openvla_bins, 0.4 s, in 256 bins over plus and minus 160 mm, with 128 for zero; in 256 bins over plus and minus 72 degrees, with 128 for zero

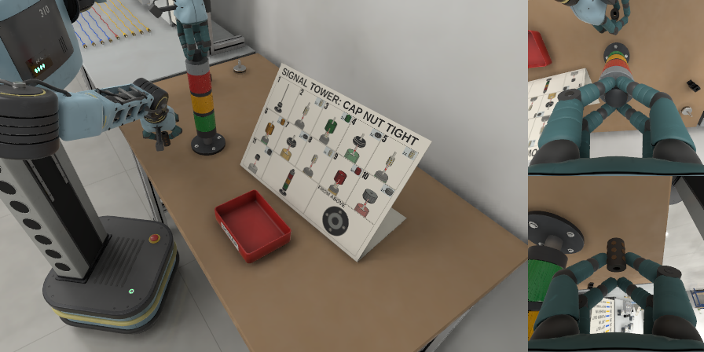R -278 -127 996, -11 20 97, -98 14 -14, 17, tips 18 -16 131, 19 17 131, -19 9 129, -19 -6 128. L -169 -306 889, 0 73 69, -45 -62 65, 0, tips 20 7 129, 19 -8 130, -19 -7 130, -19 8 129. Base. Camera 691, 0 -72 -70

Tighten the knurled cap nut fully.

144 140 110 128 135 135 6 128 128 128 128 128 128 128 128 128 128 128 128 128 128 128 128 108 109 12 128 139 132 128 113 134 128 113 133 128 142 133 128 128 128
